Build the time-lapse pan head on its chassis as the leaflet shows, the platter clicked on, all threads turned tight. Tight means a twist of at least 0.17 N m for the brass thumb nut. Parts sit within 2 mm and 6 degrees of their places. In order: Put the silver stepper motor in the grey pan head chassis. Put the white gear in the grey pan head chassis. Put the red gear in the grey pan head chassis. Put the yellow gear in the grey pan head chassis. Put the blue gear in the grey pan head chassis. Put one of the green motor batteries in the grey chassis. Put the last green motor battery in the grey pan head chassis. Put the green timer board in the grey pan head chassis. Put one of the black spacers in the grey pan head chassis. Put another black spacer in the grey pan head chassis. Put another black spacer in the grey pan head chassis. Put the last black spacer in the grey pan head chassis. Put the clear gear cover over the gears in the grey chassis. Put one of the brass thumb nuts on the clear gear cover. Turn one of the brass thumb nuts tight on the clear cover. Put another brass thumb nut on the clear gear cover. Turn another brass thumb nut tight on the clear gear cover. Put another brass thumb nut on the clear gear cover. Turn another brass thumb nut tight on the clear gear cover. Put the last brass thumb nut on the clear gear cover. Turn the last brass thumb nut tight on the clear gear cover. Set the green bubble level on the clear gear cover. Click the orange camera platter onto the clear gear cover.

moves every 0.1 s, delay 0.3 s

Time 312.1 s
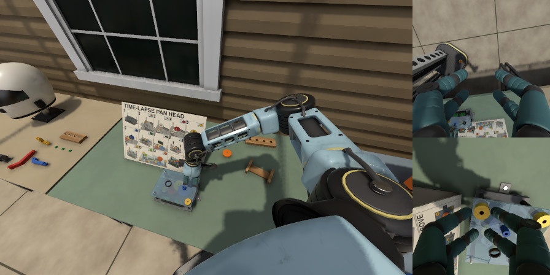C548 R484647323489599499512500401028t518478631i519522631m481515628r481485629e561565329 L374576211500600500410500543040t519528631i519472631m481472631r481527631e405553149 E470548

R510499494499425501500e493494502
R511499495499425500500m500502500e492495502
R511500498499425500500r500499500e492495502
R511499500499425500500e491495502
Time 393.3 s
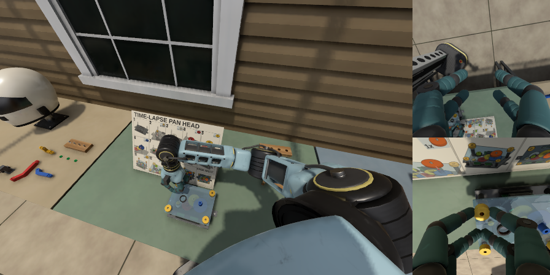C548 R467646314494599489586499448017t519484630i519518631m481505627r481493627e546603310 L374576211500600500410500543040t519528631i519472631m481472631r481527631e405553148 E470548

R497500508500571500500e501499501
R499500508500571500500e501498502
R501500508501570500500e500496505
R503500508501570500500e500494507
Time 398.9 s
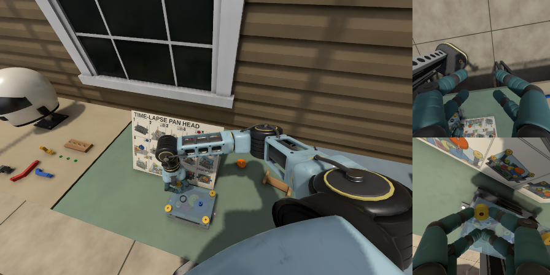C548 R470647313500599488600500498018t519484630i519517631m481506627r481494627e546588321 L374576211500600500410500543040t519528631i519472631m481472631r481527631e406553148 E470548

R492499505500570500500
R494499506501570500500e502516488
R495499507501570500500
R497499508501571500500
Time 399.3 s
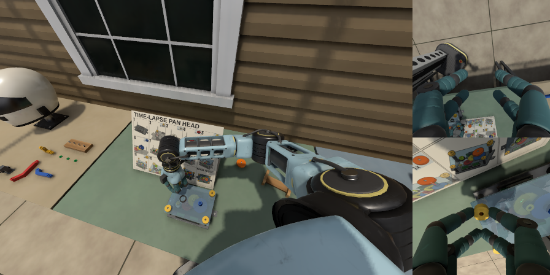C548 R466647315491599492558499419018t519483630i519517631m481506627r481494627e547592319 L374576211500600500410500543040t519528631i519472631m481472631r481527631e405553148 E470548

R499499509501571500500
R501499509501571500500
R503499508501571500500
R504499507502565500500
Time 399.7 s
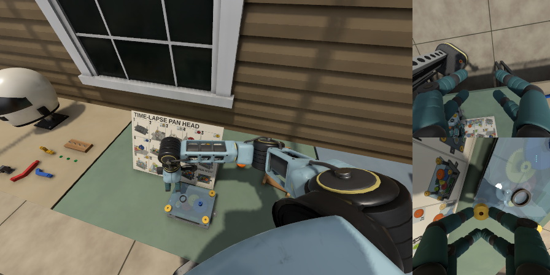C548 R465647318489599502481499402018t519483630i519517630m481506627r481494627e548597315 L374576211500600500410500543040t519528631i519472631m481472631r481527631e405553148 E470548

R504499505502555500500
R503499503501540500500
R502499502501523500500
hold
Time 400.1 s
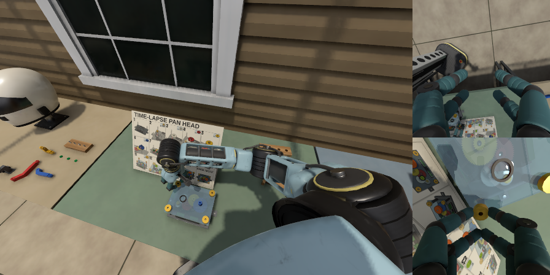C548 R467647321493599509423500436018t519482630i519516630m481506627r481494627e546602311 L374576211500600500410500543040t519528631i519472631m481472631r481527631e405553149 E470548

hold
hold
hold
R498499500500487501500t500509497i500487495m500495497r500505497
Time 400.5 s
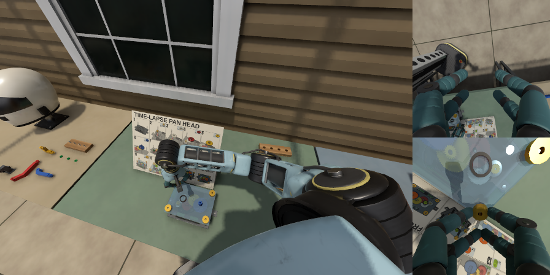C548 R468647321496599511408501460017t519482630i519516630m481506627r481494627e545603309 L374577211500600500410500543040t519528631i519472631m481472631r481527631e405553149 E470548

R496499499500473501500t500503499i500495498m500498499r500502499
R494499497500455501500t500499500i500501500m500501500r500499500
R494499494500441501500t500497500i500503500m500503500r500497500
R495499493500433501500t500496500i500505500m500504500r500496500
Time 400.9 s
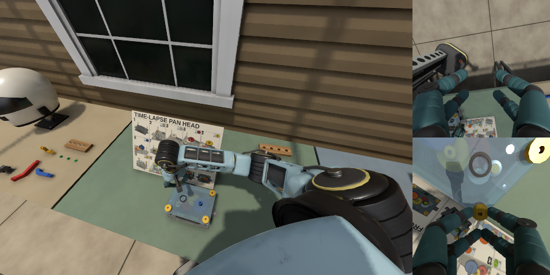C548 R467647321495599510411500454018t519482630i519516630m481506627r481494627e546603310 L374577211500600500410500543040t519528631i519472631m481472631r481527631e405553149 E470548

R497499491499430501500
R499499490499429501500t500499500i500502500m500504501r500496501
R501499489499429501500t500501500i500501500m500509502r500492502
R503499490499429501500i500501501m500510503r500490503
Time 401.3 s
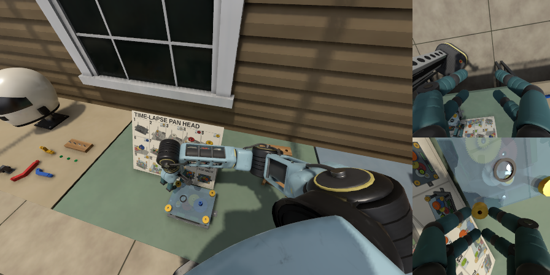C548 R465647319489599505458500409026t519478631i519519630m481509627r481491627e548598314 L374577211500600500410500543040t519528631i519472631m481472631r481527631e406553149 E470548

R505499491499429500500m500509502
R507499492500429500500i500501501m500506502r500494502
R509499493500429501500t500499500i500501500m500504501r500496501
R510499494499430501500
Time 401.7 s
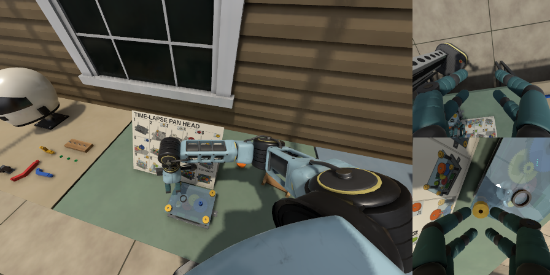C548 R465647316489599495539500408027t519478631i519521631m481517630r481483630e548593318 L374577211500600500410500543040t519528631i519472631m481472631r481527631e406553149 E470548

R511499496499430501500
R511499498499430500500
R511499500499429500500
R511499503499429500500
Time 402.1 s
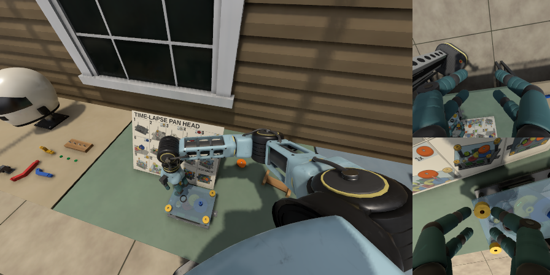C548 R468647313496599489594500465029t519477631i519522631m481522631r481478631e547588321 L374577211500600500410500543040t519528631i519472631m481472631r481527631e406553149 E470548

R510499505499429501500
R509500506499429501500
R508500507500430501500
R506499508500430500500
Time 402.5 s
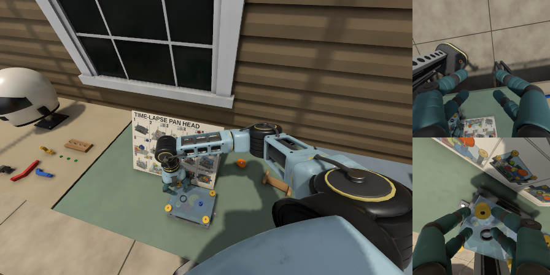C548 R472647314507599490584500554029t519477631i519522631m481522631r481478631e544584324 L374577211500600500410500543040t519528631i519472631m481472631r481527631e406553149 E470548

R504499509500430500500
R502499510500429500500
R500500510499431500500t500504500i500495500m500496500r500504500
R499499508499439500500
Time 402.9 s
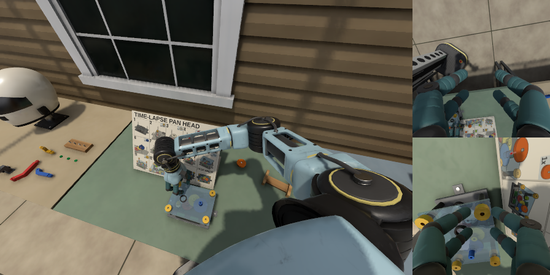C548 R474647316512599498518500598029t519477631i519522631m481522631r481478631e542579326 L374577211500600500410500543040t519528631i519472631m481472631r481527631e406553148 E470548

R499499506500454500500t500504500i500495500m500495500r500504500
R501499502500482500500i500496500m500496500r500504500
R502500499500511500500t500503499i500495498m500495498r500505498
R503500495500538500500t500507497i500488495m500489496r500511496e501512496
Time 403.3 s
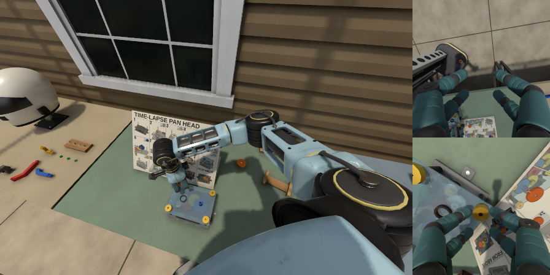C548 R473647320511599506449500586022t519480631i519518631m481519631r481481631e541576327 L374577211500600500410500543040t519528631i519472631m481472631r481527631e406553149 E470548

R503500492500556500500t500512496i500481492m500483493r500517493e502514495
R503499490501566500500t500512496i500483493m500486494r500514494
R501499489501569500500t500513496i500481493m500490496r500510496
R499499489501570500500i500481492
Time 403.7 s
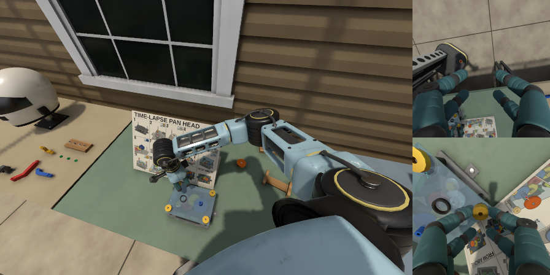C548 R474647319512599504466500594019t519481630i519516630m481512629r481488629e542578326 L374576211500600500410500543040t519528631i519472631m481472631r481527631e406553149 E470548

R497499490500571500500
R495499491500571500500t500511496
R493499492500571500500
R492499494500570500500
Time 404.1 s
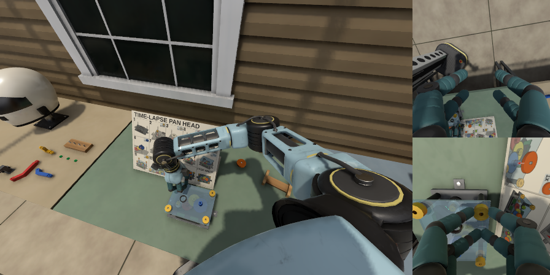C548 R473646315511599495544500590018t519483630i519517631m481506627r481494627e543582324 L374576211500600500410500543040t519528631i519472631m481472631r481527631e406553148 E470548

R491499495500570500500
R490499497500570500500
R490499499501571500500
R490499501501571500500
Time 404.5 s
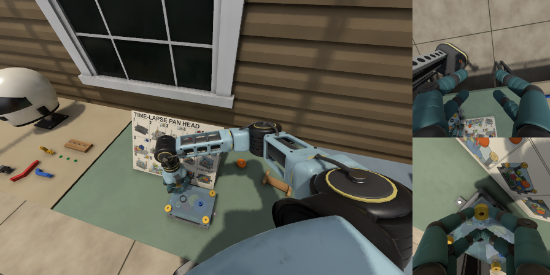C548 R471646313504599488596500529018t519483630i519517631m481506627r481494627e545586322 L374576211500600500410500543040t519528631i519472631m481472631r481527631e405553148 E470548

R491499503501571500500
R492499504501570500500e504516490
R493499506501570500500
R495499507501570500500
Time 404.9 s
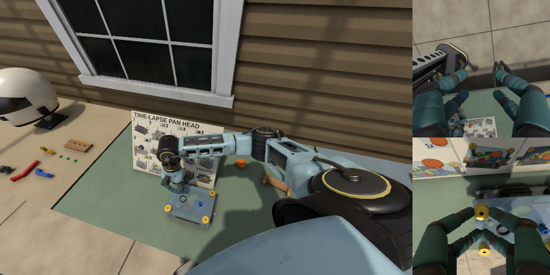C548 R467647314494599489586499449018t519484630i519517631m481506627r481494627e547590320 L374576211500600500410500543040t519528631i519472631m481472631r481527631e405553148 E470548

R496499508501571500500
R498499508501571501500
R500499508501571501500
R502499508501571500500
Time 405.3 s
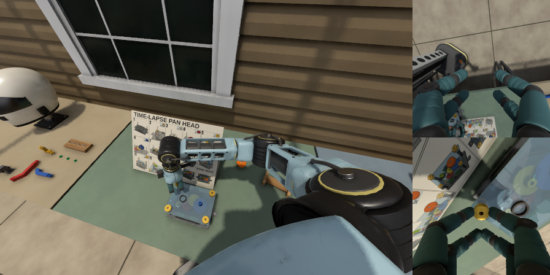C548 R465646317489599498512500401018t519483630i519517631m481506627r481494627e548595317 L374576211500600500410500543040t519528631i519472631m481472631r481527631e405553148 E470548

R504499507501569500500
R504499506501560500500
R504499504501549500500
R503499503501531500500
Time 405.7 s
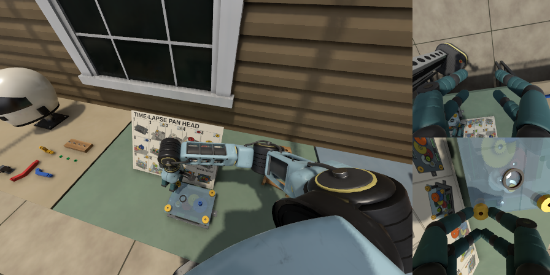C548 R466646320490599506443500418018t519482630i519516631m481506627r481494627e547600313 L374576211500600500410500543040t519528631i519472631m481472631r481527631e405553149 E470548

hold
hold
hold
hold
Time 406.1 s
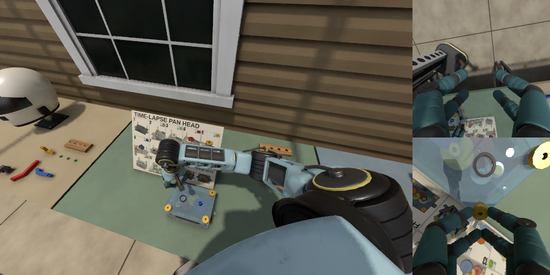C548 R468646322495599511409500458018t519482630i519516631m481506627r481494627e546603310 L374576211500600500410500543040t519528631i519472631m481472631r481527631e405553149 E470548

R498499499500487501500t500509497i500486495m500495498r500505498
R496500498500473501500t500503499i500495498m500498499r500502499
R494500496500455501500t500499500i500501500m500501500r500499500
R494500495500442501500t500497500i500504500m500503500r500497500
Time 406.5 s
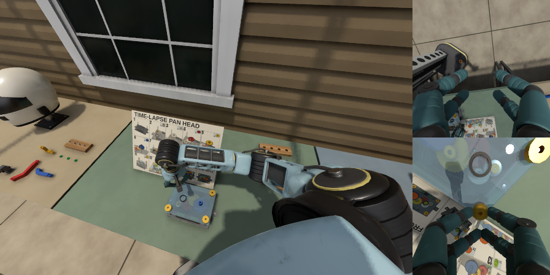C548 R468646321495599511410500457018t519482630i519516631m481506627r481494627e546603310 L374576211500600500410500543040t519528631i519472631m481472631r481527631e405553149 E470548

R495500492500433500500t500497500i500505500m500504500r500496500
R497499491500430501500
R499499490500429501500t500499500i500502500
R501498490499429501500t500501500i500502500m500508502r500492502
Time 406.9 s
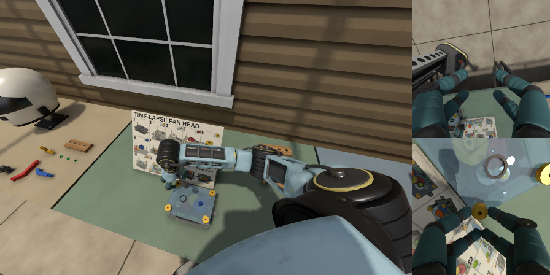C548 R466647320490599507441500419023t519479631i519518631m481508627r481492627e547599314 L374576211500600500410500543040t519528631i519472631m481472631r481527631e405553149 E470548

R504499490499429501500t499501500m500510503r500491503
R505499491499429500500t499500500m500510503r500491503
R507499492499429500500m500507502r500493502
R508499493499430501500
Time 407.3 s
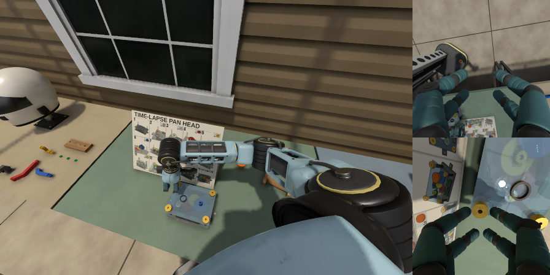C548 R465647316488599498519500402027t519478631i519521631m481513628r481487628e548594318 L374576211500600500410500543040t519528631i519472631m481472631r481527631e405553149 E470548

R510499494499430501500r500497501
R511499496499430501500
R511499499500429501500
R511499501500429501500
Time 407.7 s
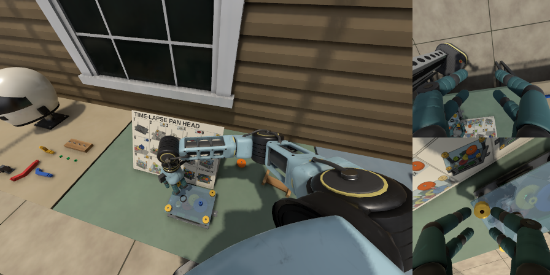C548 R467646314494599490585500447028t518478631i519522631m481521631r481479630e547589321 L374576211500600500410500543040t519528631i519472631m481472631r481527631e406553149 E470548

R511499503500429500500
R510499504499429500500
R509500506499429500500
R508500507499430500500
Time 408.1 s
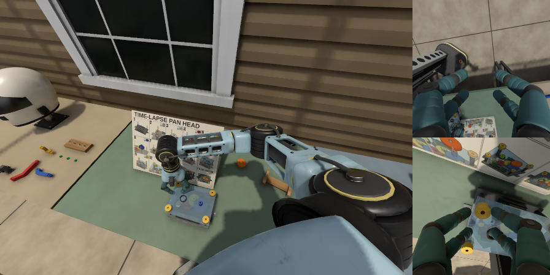C548 R471646313503599489597500526029t518478631i519522631m481522631r481478631e545585323 L374576211500600500410500543040t519528631i519472631m481472631r481527631e405553149 E470548

R506499508500430500500
R504499509500430501500
R502499510499429501500
R500500510499431500500t500504500i500496500m500496500r500505500
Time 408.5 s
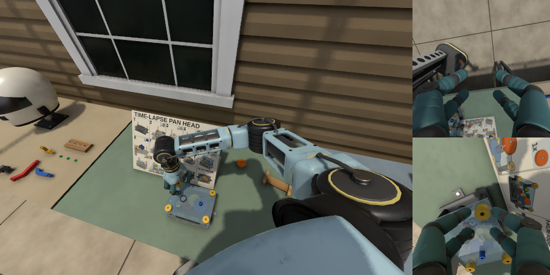C548 R473647315511599494547500588029t518478631i519522631m481522631r481478631e543580325 L374576211500600500410500543040t519528631i519472631m481472631r481527631e406553149 E470548

R499499509500439500500
R499499506500454500500t500504500i500496500r500505500
R501499502500482500500t500499500i500499500m500499500r500501500
R502499499500511500500t500503499i500496499m500496499r500505498
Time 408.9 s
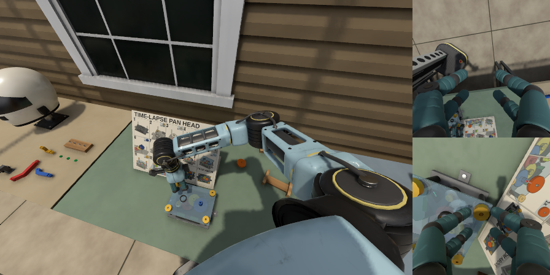C548 R473646319511599505460500592024t518480631i519520631m481519631r481481631e542576327 L374576211500600500410500543040t519528631i519472631m481472631r481527631e406553149 E470548

R503500495500538500500t500508497i500489496m500489496r500512495
R503500492500556500500t500514495i500481492m500482492r500519492
R502500490500566500500i500483493
R501499489501570500500i500483493m500490496r500510496e504516494
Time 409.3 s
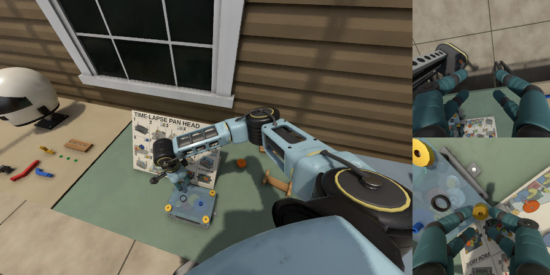C548 R474646319511599505459500591020t518481630i519517630m481515630r481486630e542576327 L374576211500600500410500543040t519528631i519472631m481472631r481527631e405553149 E470548

R499499489501570499500i500482493
R497499490500570500500
R495499491500571500500
R493499492500571500500
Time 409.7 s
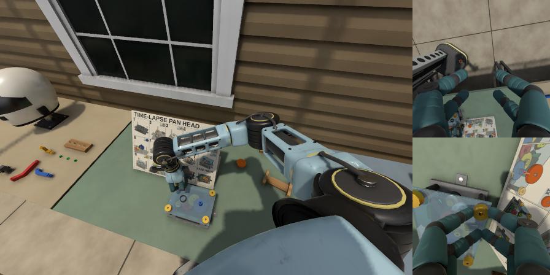C548 R474646316512599497525500597018t518483630i519517630m481507626r481495626e543580325 L374576211500600500410500543040t519528631i519472631m481472631r481527631e405553148 E470548

R492500493500571500500
R491500495501570500500
R490499497501570500500
R490499499500570500500
